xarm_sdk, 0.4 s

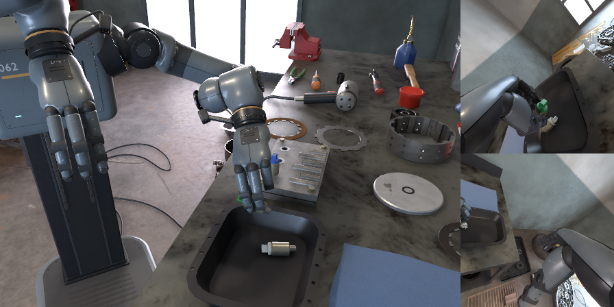R 494 34 254, 0 0 -100, 100 0 0, 96, tips 17 -13 122, 29 106 124, 6 107 125, -18 107 121. L 553 293 105, 31 8 -95, -85 46 -24, 16, tips 18 -29 123, 25 -63 125, 6 -61 124, -14 -42 57. Camera 1045 9 556, -77 37 -53, 43 90 0
right.set_servo_cartesian([494.4, 33.7, 253.7, -180.0, 0.1, 90.0])
right.set_gripper_position(850)
right.move_thumb(16.8, -12.7, 121.9)
right.move_index(29.1, 105.9, 123.5)
right.move_middle(5.6, 107.0, 124.6)
right.move_ring(-18.0, 106.8, 121.1)
left.set_servo_cartesian([553.4, 293.0, 104.7, -165.8, 12.2, -115.2])
left.set_gripper_position(145)
left.move_thumb(17.6, -29.3, 123.5)
left.move_index(24.9, -62.9, 125.0)
left.move_middle(5.6, -61.3, 124.4)
left.move_ring(-13.5, -42.4, 57.0)

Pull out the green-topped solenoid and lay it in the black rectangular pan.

right.set_servo_cartesian([494.2, 33.8, 253.8, -180.0, 0.0, 90.0])
left.set_servo_cartesian([593.1, 254.8, 60.5, -167.3, 27.8, -121.8])
left.set_gripper_position(13)
left.move_thumb(24.0, -68.3, 104.5)
left.move_index(22.9, -40.5, 115.9)
left.move_middle(5.6, -42.8, 115.4)
left.move_ring(-13.3, -41.6, 57.5)
